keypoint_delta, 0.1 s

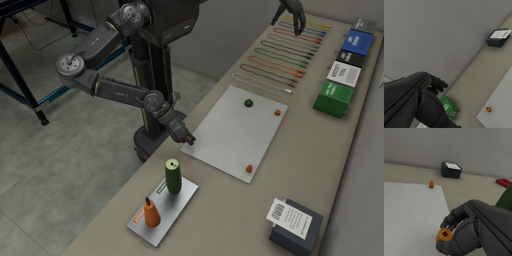R -6 771 640, 42 88 21, 46 0 -89, 19, tips 12 22 104, 20 52 106, 5 55 105, -8 34 48, -18 34 44. L 328 457 882, 0 100 0, -71 0 70, 81, tips 13 10 103, 18 -89 104, 3 -90 105, -11 -90 102, -24 -88 86. Base. Camera 828, 0 75 67, 100 0 0

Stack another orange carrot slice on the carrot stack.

R492442484510499482494499508t501515496i499492497m500493498r499501499l500500500 L500500500500500500500500500 B500500500
